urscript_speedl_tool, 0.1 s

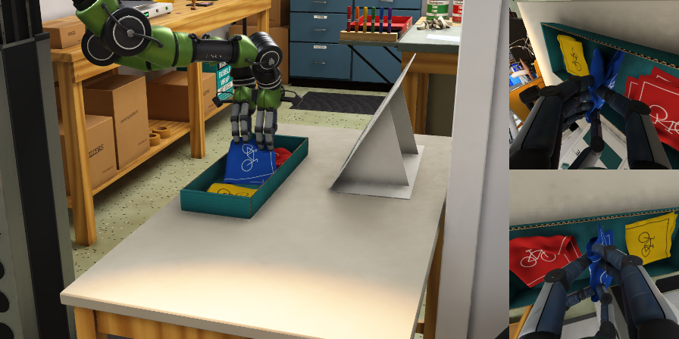R 24 530 1681, -7 98 -18, -32 -19 -93, 0, tips 0 -6 147, 12 5 148, -12 8 148. L -38 527 1706, -5 72 -69, 24 68 69, 0, tips 0 8 143, 12 -8 145, -12 -8 145. Base. Camera 621, 0 34 94, 100 1 0

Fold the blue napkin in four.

speedl(in_tool([0.004, 0.001, -0.008, 0.00, 0.00, 0.00]), a=5) # right
rq_move(255) # right
set_thumb([0.000, 0.000, 0.000]) # right
set_index([0.000, 0.000, 0.000]) # right
set_middle([0.000, 0.000, 0.000]) # right
speedl(in_tool([0.000, -0.003, -0.003, 0.00, 0.00, 0.00]), a=5) # left
rq_move(255) # left
set_thumb([0.000, 0.000, 0.000]) # left
set_index([0.000, 0.000, 0.000]) # left
set_middle([0.000, 0.000, 0.000]) # left
set_base([0.000, 0.000, 0.00])
